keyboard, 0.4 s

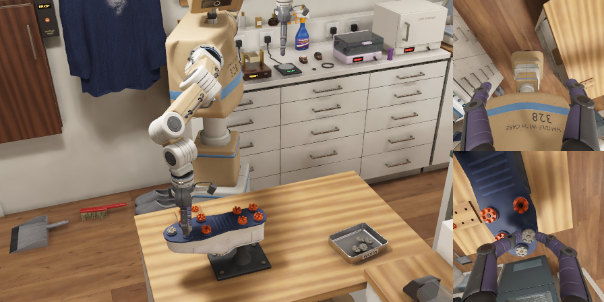R -145 881 1126, 0 100 0, -4 0 -100, 19, tips 0 -18 146, 0 18 146. L 186 611 1838, 0 100 0, -14 0 -99, 126, tips 0 75 146, 0 -74 147. Base. Camera 1880, -2 50 87, 100 4 0

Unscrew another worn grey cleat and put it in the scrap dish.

R> d28 r30 w11 e2 l2 x15 thumb 0 -2 2 index 0 2 2
